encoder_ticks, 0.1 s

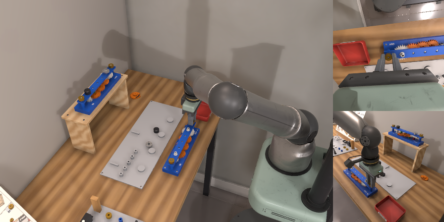R joints -54 52 -80 127 63 61 119, 431 -45 65, 0 0 -100, 1 100 0, 19. Torso joints 494. Camera 122 903 1025, 30 -67 -67, -92 -39 -2
1430,2643,1138,3492,2763,2746,3397,19,494

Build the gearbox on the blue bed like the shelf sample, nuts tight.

1428,2653,1132,3492,2770,2755,3455,31,494
